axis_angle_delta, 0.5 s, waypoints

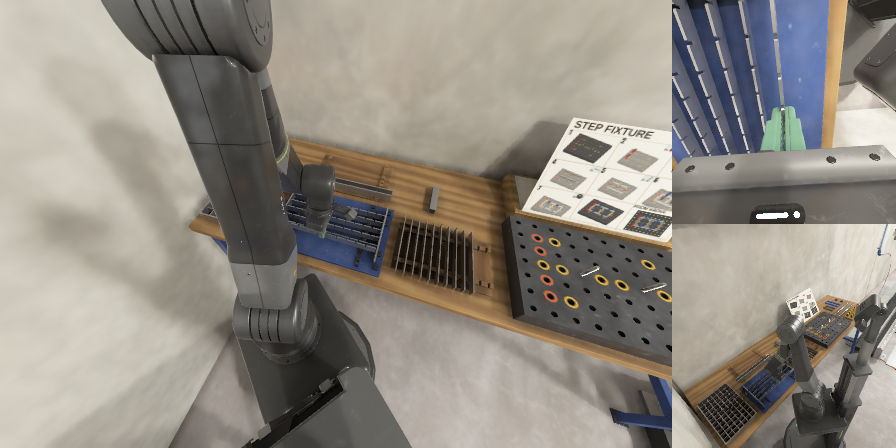R 252 -208 61, 2 2 -100, -64 77 0, 2. Base. Head -32 54. Camera -107 -39 659, 50 -30 -81, -52 -85 0

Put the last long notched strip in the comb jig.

position: -0.2 -0.1 -0.6; rotation: -0.82 0.57 0.03 0.5; gripper: 0.0
base: 0.0 0.0 0.0
